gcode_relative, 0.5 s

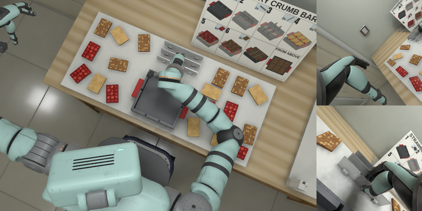R 543 3 47, 13 0 -99, 99 0 13, 15, tips 13 25 104, 18 53 105, 4 53 105. L 356 434 363, 0 0 -100, -100 0 0, 81, tips 13 10 103, 18 -89 104, 3 -90 105. Base. Camera 181 -77 1112, 16 7 -98, 41 -91 0

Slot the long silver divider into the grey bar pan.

T1 G91 G1 X-0.3 Y-0.7 Z1.3 A0.0 B0.0 C0.0 S0.0
T1 M100 (thumb) 0.2 4.5 0.1
T1 M100 (index) 0.0 -6.8 0.3
T1 M100 (middle) 0.0 -7.7 0.3
